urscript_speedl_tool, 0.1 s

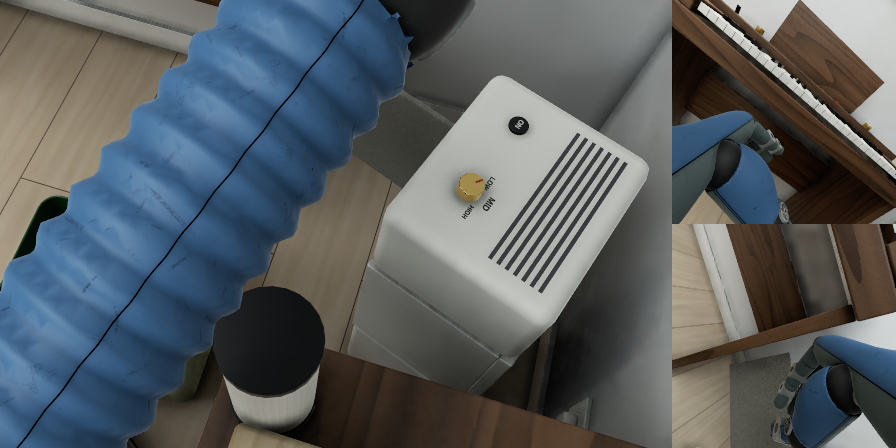R 37 920 592, 57 82 1, -7 3 100, 17, tips 27 53 198, 37 95 200, 7 96 200, -22 97 194. L -505 828 641, 94 33 9, 11 -5 -99, 154, tips 26 17 196, 37 -167 198, 7 -168 200, -22 -169 194. Camera 1441, 5 90 43, 100 -6 0

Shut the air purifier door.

speedl(in_tool([-0.193, 0.084, 0.099, -0.17, 0.14, -0.25]), a=5) # right
rq_move(227) # right
set_thumb([0.000, 0.000, 0.000]) # right
set_index([0.000, 0.000, 0.000]) # right
set_middle([0.000, 0.000, 0.000]) # right
set_ring([0.000, 0.000, 0.000]) # right
speedl(in_tool([0.000, 0.000, 0.000, 0.00, 0.00, 0.00]), a=5) # left
rq_move(0) # left
set_thumb([0.000, 0.000, 0.000]) # left
set_index([0.000, 0.000, 0.000]) # left
set_middle([0.000, 0.000, 0.000]) # left
set_ring([0.000, 0.000, 0.000]) # left
